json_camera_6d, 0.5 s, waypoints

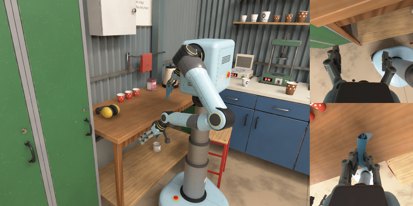R 127 -133 1734, -39 73 55, 82 1 57, 4. L -38 226 1269, -49 64 59, 74 -5 67, 104. Camera 1449, 2 -93 -36
{"right": {"position": [0.127, -0.133, 1.734], "rotation": [-0.408, -0.679, 0.610, 0.825, 0.013, 0.566], "gripper": 0.004}, "left": {"position": [-0.038, 0.226, 1.269], "rotation": [-0.461, -0.763, 0.454, 0.741, -0.049, 0.670], "gripper": 0.104}}

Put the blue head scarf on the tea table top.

{"right": {"position": [-0.001, -0.134, 1.832], "rotation": [-0.765, -0.416, 0.492, 0.619, -0.265, 0.739], "gripper": 0.000}, "left": {"position": [-0.039, 0.226, 1.269], "rotation": [-0.461, -0.762, 0.454, 0.742, -0.049, 0.669], "gripper": 0.104}}
